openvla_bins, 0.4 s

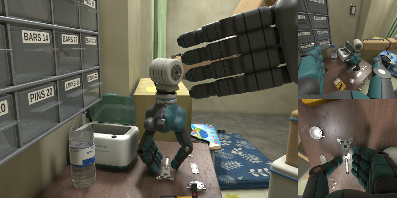R 50 183 746, 1 98 22, -98 -4 19, 30, tips 0 -29 180, 43 26 183, 14 26 183, -14 26 183, -43 26 183. L 146 -76 458, -64 9 76, 73 -24 64, 156, tips 0 97 180, 43 -93 183, 14 -93 183, -14 -93 183, -43 -93 183. Camera 361, 0 -98 -20

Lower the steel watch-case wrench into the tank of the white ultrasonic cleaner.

128 129 128 128 128 128 49 128 128 128 128 128 128 128 128 128 128 128 128 128 128 128 128 128 128 128 128 128 255 128 128 128 128 128 128 128 128 128 128 128 128 128 128 128
